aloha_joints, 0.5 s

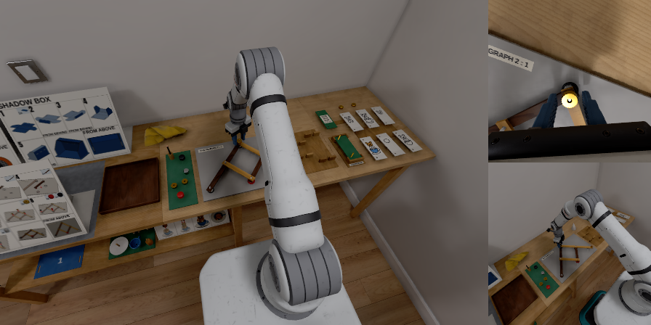R joints 1 56 84 -1 40 -28, 676 -12 54, -1 -1 -100, 47 -88 0, 38. Torso joints 580. Base. Head -14 53. Camera -4 132 803, 58 -14 -80, -24 -97 0
[0.017, 0.984, 1.472, -0.011, 0.692, -0.494, 0.35, 0.580, 0.000, 0.000, 0.000, -0.243, 0.925]

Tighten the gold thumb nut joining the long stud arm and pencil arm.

[0.018, 0.980, 1.481, -0.015, 0.680, -1.325, 0.35, 0.580, 0.000, 0.000, 0.000, -0.243, 0.925]
